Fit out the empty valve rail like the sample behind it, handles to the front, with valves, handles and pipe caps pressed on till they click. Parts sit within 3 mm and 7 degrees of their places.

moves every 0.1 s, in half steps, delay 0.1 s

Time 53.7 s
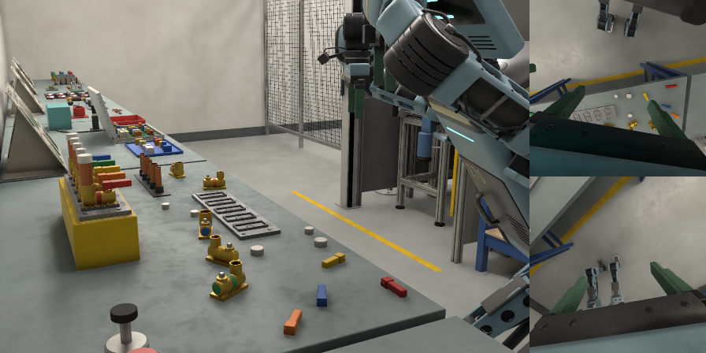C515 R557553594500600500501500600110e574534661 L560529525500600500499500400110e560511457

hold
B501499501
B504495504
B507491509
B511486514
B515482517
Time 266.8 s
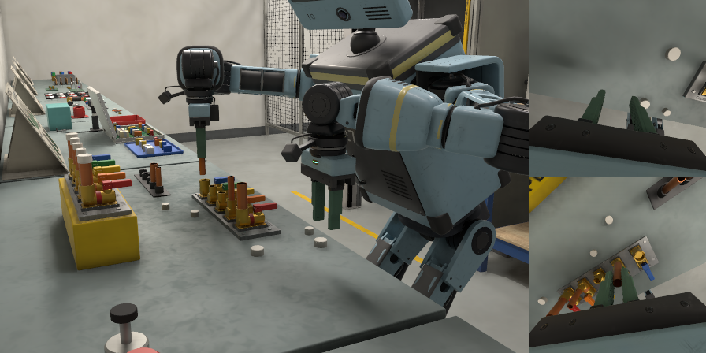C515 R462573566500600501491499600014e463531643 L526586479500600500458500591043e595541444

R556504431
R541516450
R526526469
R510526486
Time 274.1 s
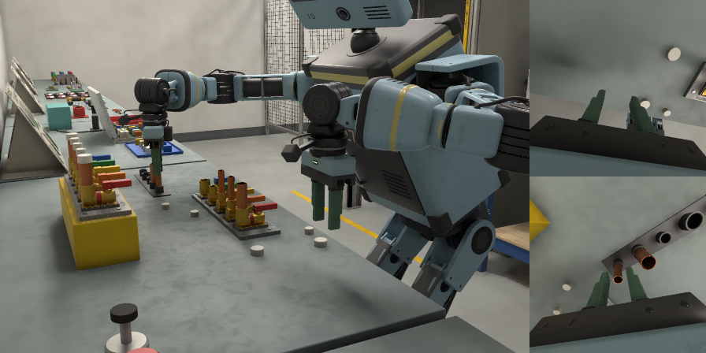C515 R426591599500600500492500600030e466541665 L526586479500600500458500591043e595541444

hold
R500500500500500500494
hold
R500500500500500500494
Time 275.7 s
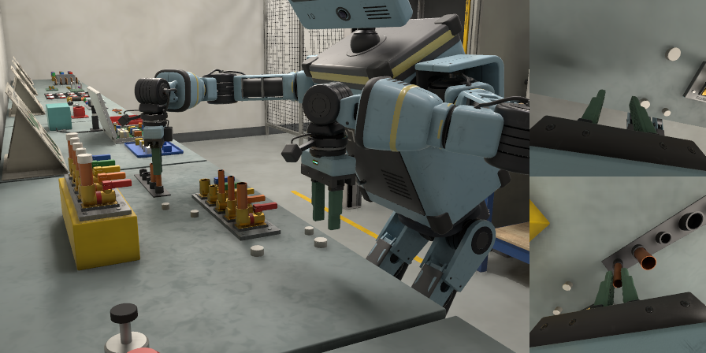C515 R426590600500600500492500600014e466541666 L526586479500600500458500591043e595541444

R511422490
R524424479
R544448463
R564478448e495484478
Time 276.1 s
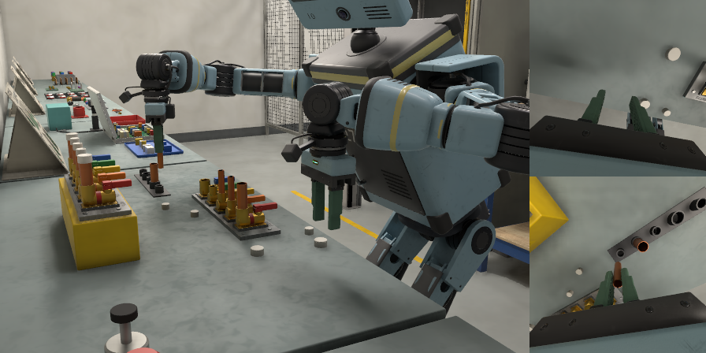C515 R429574596500600500492500600014e465535664 L526586479499600500458500591043e595541444

R572494440
R575498438500500498500
R577498439
R576500440
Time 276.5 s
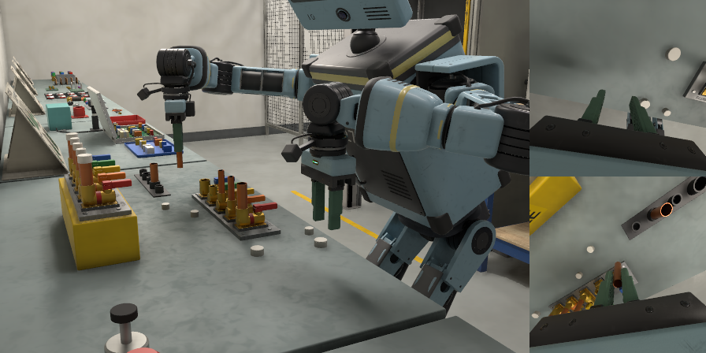C515 R445573583500600500492500600014e464533658 L526586479500600500458500591043e595541444

R576500440
R572502440
R560512449
R546524462
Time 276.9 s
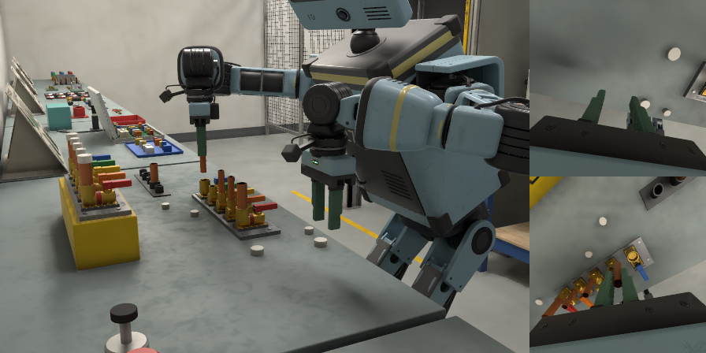C515 R462573570500600500492500600014e463533647 L526586479500600500458500591043e595541444

R526528480
R506524493
R500514500
hold
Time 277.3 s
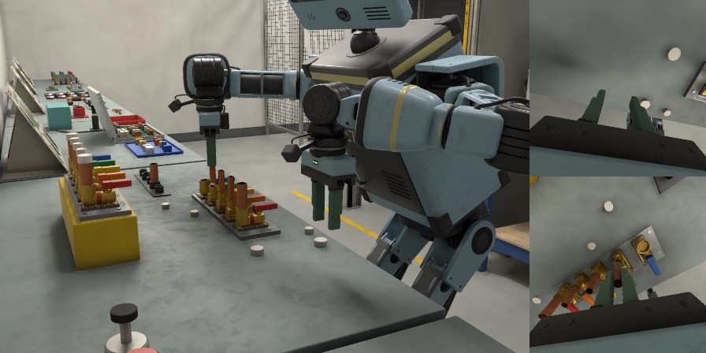C515 R466579567501600500492500600014e462535642 L526586479500600500458500591043e595541444

hold
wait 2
R500502502
hold
R500504502
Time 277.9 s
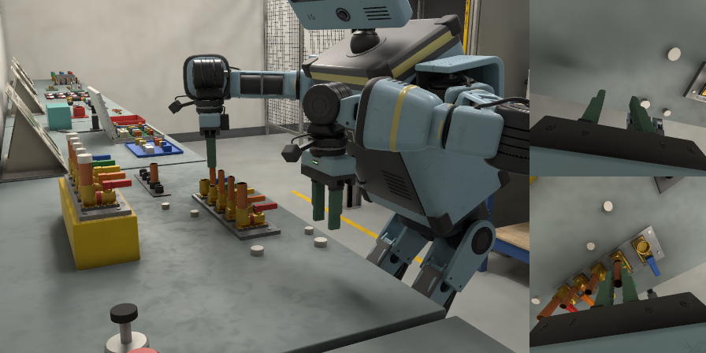C515 R466579567501600500492500600014e462536643 L526586479499600500458500591043e595541444

R498506501
R500508500
R500508500e500496500
R500508500
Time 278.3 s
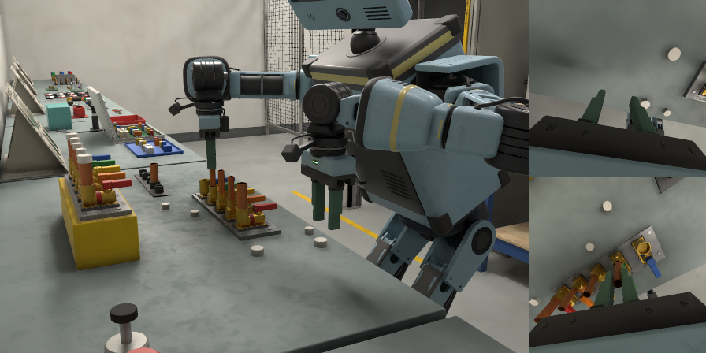C515 R466580567501600500492500600014e462536643 L526586479500600500458500591043e595541444

R500508500
R500510502
R500510502
R500510502
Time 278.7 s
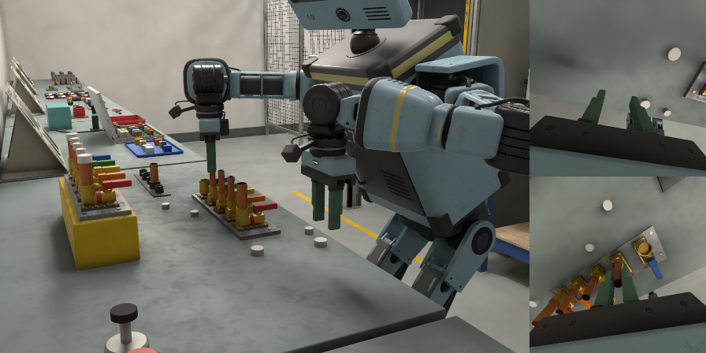C515 R466582567500600500492500600014e462536643 L526586479500600500458500591043e595541444

R500510502
hold
hold
hold
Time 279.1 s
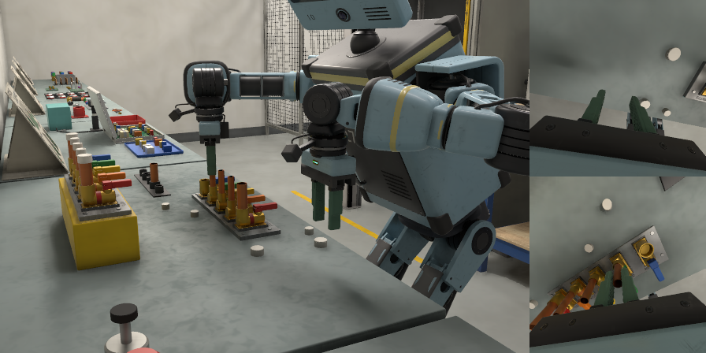C515 R466584567500600500492500600014e462537644 L526586479499600500458500591043e595541444

R500502500
R500504500
R500504502
R500504502
R500504502
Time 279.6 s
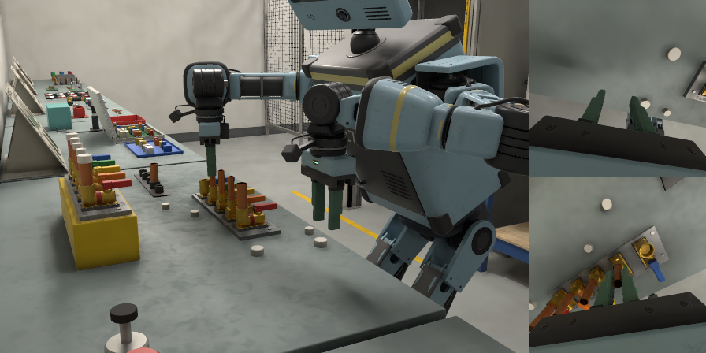C515 R466584567501600500492500600014e462538644 L526586479499600500458500591043e595541444

hold
hold
R500504502
hold
hold
R500500500500500500515
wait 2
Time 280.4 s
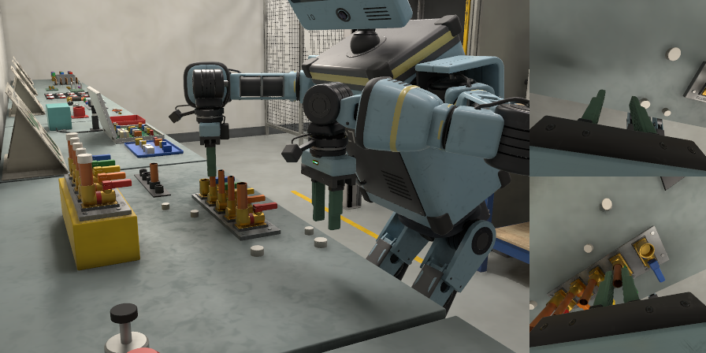C515 R466585567500600500492500600022e462538644 L526586479500600500458500591043e595541444

hold
R500496500
R500488500
R495470505
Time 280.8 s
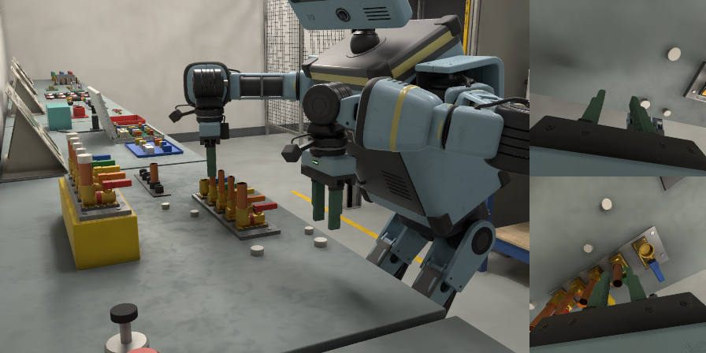C515 R466584567500600500492500600029e462538644 L526586479500600500458500591043e595541444

R486452513502500500500
R468452529502500500505
R449472549
R432490566
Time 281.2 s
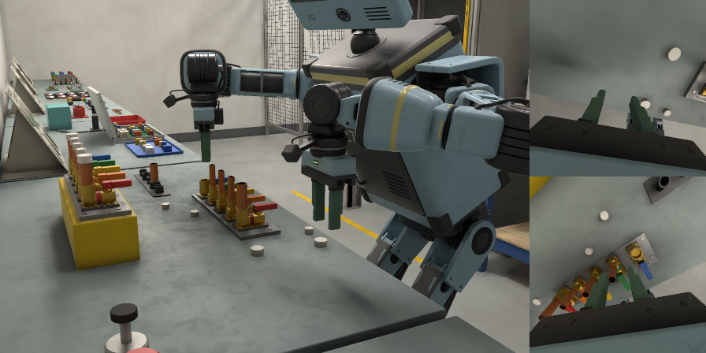C515 R461575571500600500492500600034e463534646 L526586479499600500458500591043e595541444

R427498573
R427500573
R429500571
R427500571
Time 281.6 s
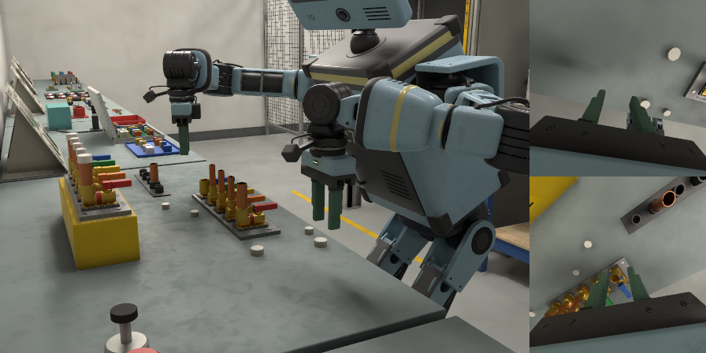C515 R445574587500600500492500600034e464534659 L526586479499600500458500591043e595541444

R427500571e511494540
R428500569500498500505
R428498569
R436514560
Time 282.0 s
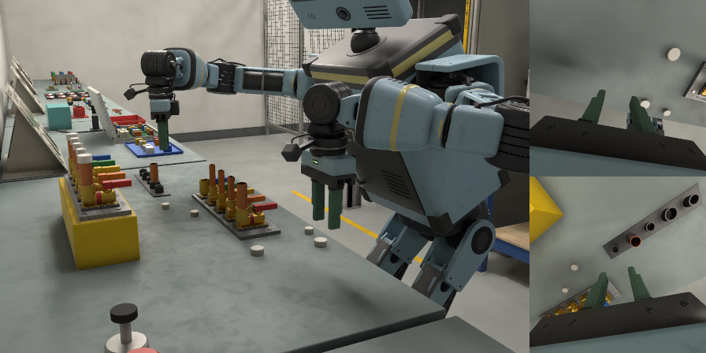C515 R429574602501600500491500600039e466534667 L526586479499600500458500591043e595541444

R452530546
R472540528501500502500
R489534512
R498522501
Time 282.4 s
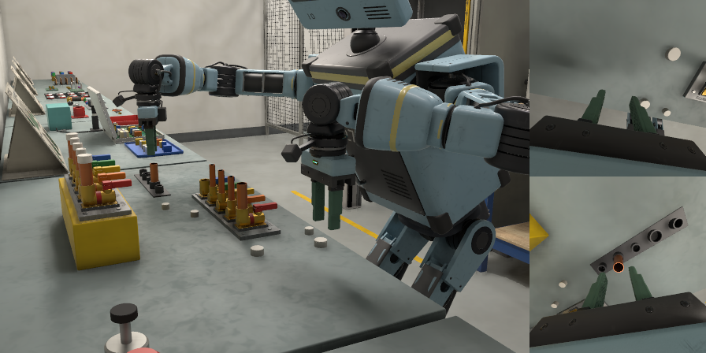C515 R420581611500600500491500600039e467536671 L526586479500600500458500591043e595541444

R500508498500500500503
hold
R500500498500500500497
R500500500
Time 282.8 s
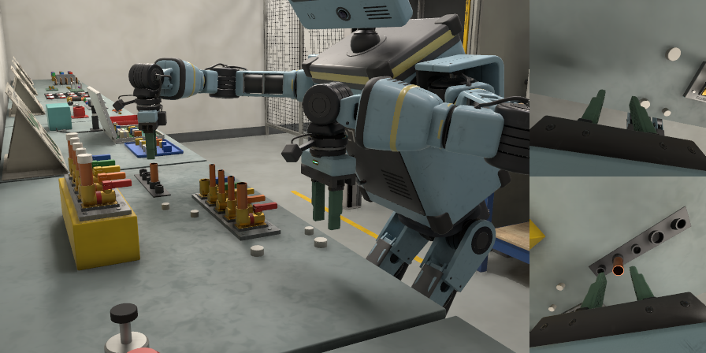C515 R420582611500600501491500600041e467537671 L526586479499600500458500591043e595541444

hold
hold
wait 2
R502520500
R502542500500502500500
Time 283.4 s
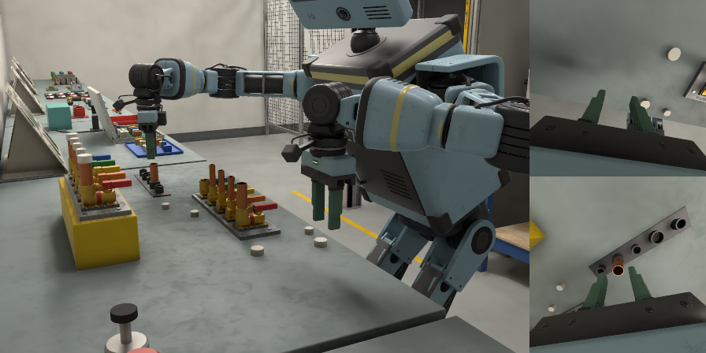C515 R420583611500600500491500600038e467537671 L526586479499600500458500591043e595541444

R503554503
R504548501
R502530500500500502500
hold
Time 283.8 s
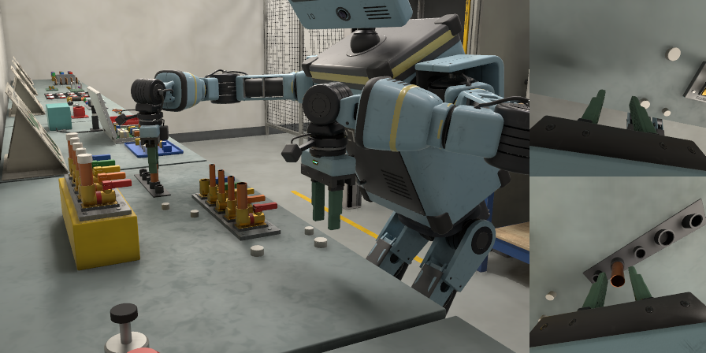C515 R421593611500600501492499600038e468542672 L526586479500600500458500591043e595541444

hold
R500500500500500500494
hold
R500500500500500500494
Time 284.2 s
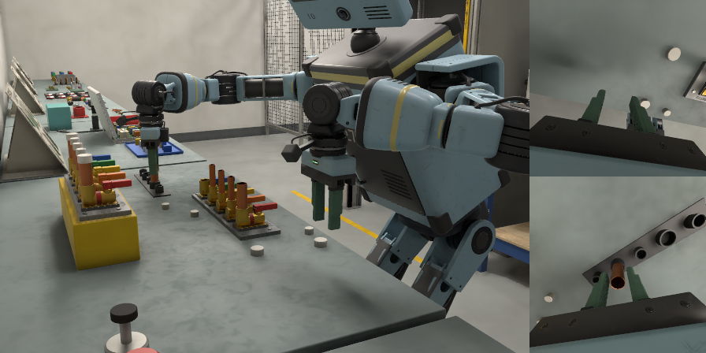C515 R421594611500600500492500600032e468542672 L526586479499600500458500591043e595541444

hold
R500498500500500500494
hold
R500500500500500500494
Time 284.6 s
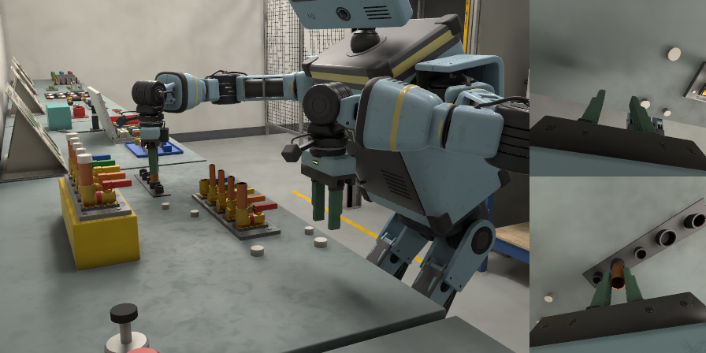C515 R421594611500600500492500600022e468542672 L526586479500600500458500591043e595541444

hold
R500500500500500500494
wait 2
R500490500
R500478500
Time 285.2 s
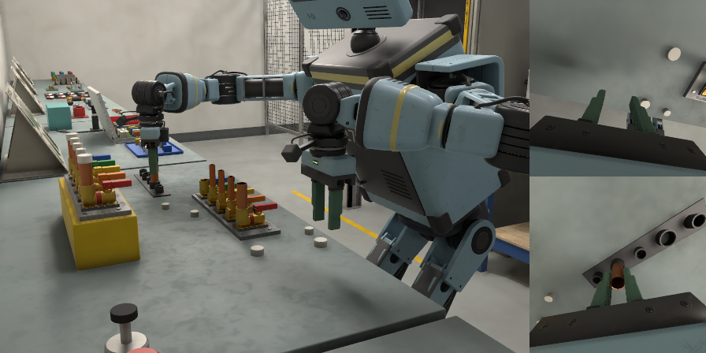C515 R421594611500600500492500600021e468542672 L526586479500600500458500591043e595541444

R500456500
R502438500
R510424494
R520422484
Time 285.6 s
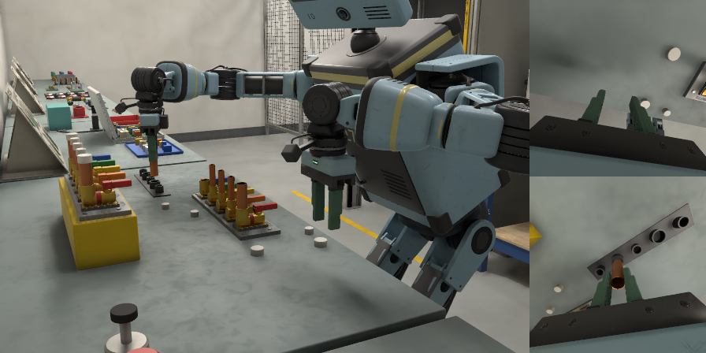C515 R421583611499600500492500600021e468539672 L526586479500600500458500591043e595541444

R543444467500500498500e498472491
R563474452
R571492445
R572496443498500500500
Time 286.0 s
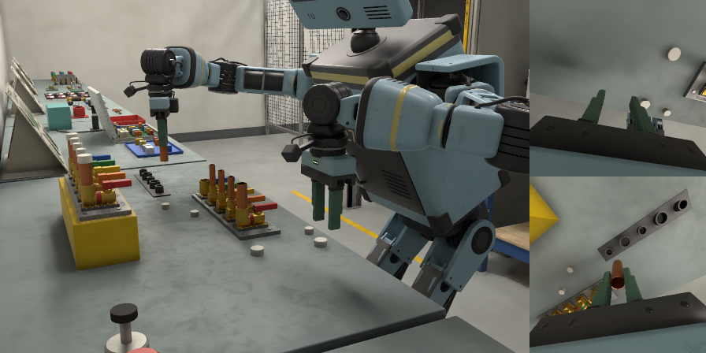C515 R430573605500600501492499600021e467533670 L526586479500600500458500591043e595541444

R571500445
R571500445
R573500444
R571504445e491494463
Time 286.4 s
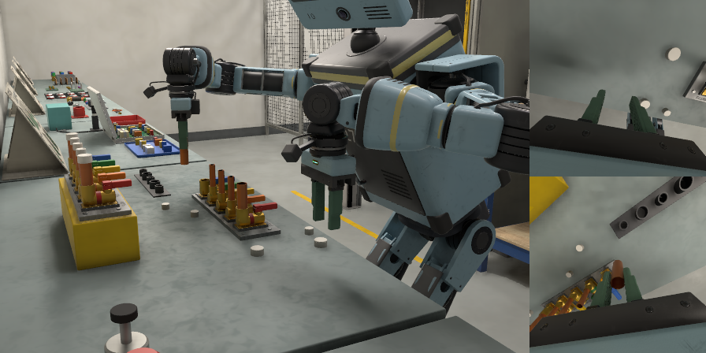C515 R447572591500600500492500600021e466534666 L526586479500600500458500591043e595541444

R558514455
R545524466
R525526481
R508524494
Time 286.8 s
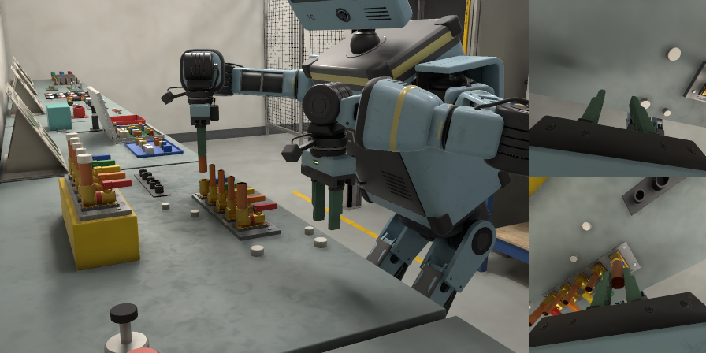C515 R459576582500600500492500600021e464534659 L526586479499600500458500591043e595541444

R500514500
hold
R500500500
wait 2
R500502500
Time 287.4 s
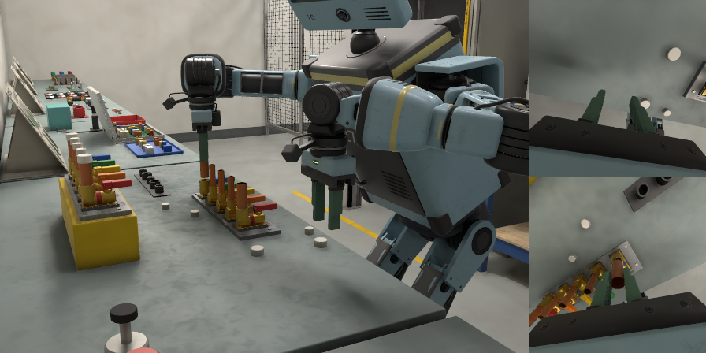C515 R460579582500600500492500600021e464536658 L526586479499600500458500591043e595541444

R499504498
R499506498
R500506498
R500506500
